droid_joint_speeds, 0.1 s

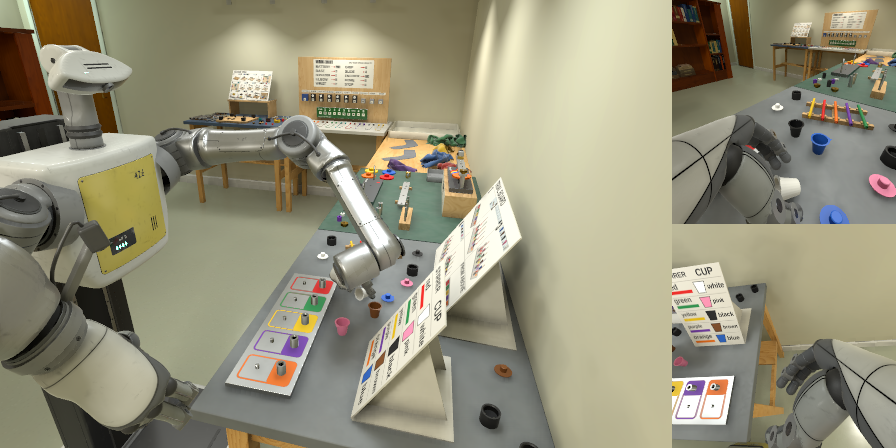R joints 56 109 -60 105 -52 61 -141, 478 -383 221, -27 64 -72, 84 -21 -50, 47, tips 13 19 134, 25 82 136, 7 82 135, -10 43 71. L joints 103 19 -126 62 -70 98 23, 638 158 32, 35 46 -82, 79 -61 0, 51, tips 13 -17 134, 25 -84 135, 6 -85 135, -11 -44 72. Torso joints 634. Base. Camera 760 -677 579, -21 89 -40, 97 23 1

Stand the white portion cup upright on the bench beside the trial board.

[0.00, 0.00, 0.00, 0.00, 0.00, 0.00, 0.00, 0.55, 0.000, 0.000, 0.000, 0.000, 0.000, 0.000, 0.000, 0.000, 0.000, 0.000, 0.000, 0.000, -0.04, -0.02, -0.01, -0.03, -0.01, -0.02, 0.01, 0.51, 0.000, 0.000, 0.000, 0.000, 0.000, 0.000, 0.000, 0.000, 0.000, 0.000, 0.000, 0.000, 0.000, 0.000, 0.000, 0.00]
